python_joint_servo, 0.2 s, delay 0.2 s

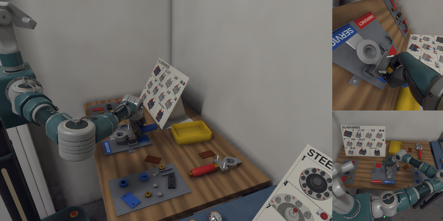R joints 79 79 -88 118 94 -51 -49, 462 -245 922, 25 -17 -95, 22 97 -12, 0, tips 15 37 121, 23 48 122, 4 47 121, -10 44 57, -22 41 51. Torso joints 680. Base. Camera 51 -1087 1530, 49 74 -46, 83 -56 -1
arm.servo_j([1.383, 1.381, -1.538, 2.056, 1.640, -0.886, -0.849])
arm.gripper.move(0.000)
arm.move_thumb(0.015, 0.037, 0.121)
arm.move_index(0.023, 0.048, 0.122)
arm.move_middle(0.004, 0.047, 0.121)
arm.move_ring(-0.010, 0.044, 0.057)
arm.move_little(-0.022, 0.041, 0.051)
torso.move(0.680)
base.move(0.000, 0.000, 0.000)

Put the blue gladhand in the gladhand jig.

arm.servo_j([1.357, 1.398, -1.558, 2.140, 1.404, -0.814, -0.738])
arm.move_thumb(0.015, 0.066, 0.107)
arm.move_index(0.018, 0.032, 0.113)
arm.move_middle(0.005, 0.037, 0.115)
arm.move_ring(-0.010, 0.043, 0.057)
arm.move_little(-0.021, 0.041, 0.051)
